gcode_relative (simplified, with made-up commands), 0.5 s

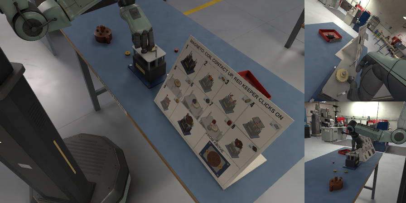R 289 -368 156, -1 -1 -100, -76 -65 1, 21, tips 22 29 129, 23 84 131, 8 53 89, -13 48 80. Base. Camera -461 -545 738, 63 12 -77, 17 -99 -2

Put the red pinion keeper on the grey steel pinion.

G91 G1 X46.8 Y-31.2 Z30.2 A0.2 B0.2 C10.8 S21.4
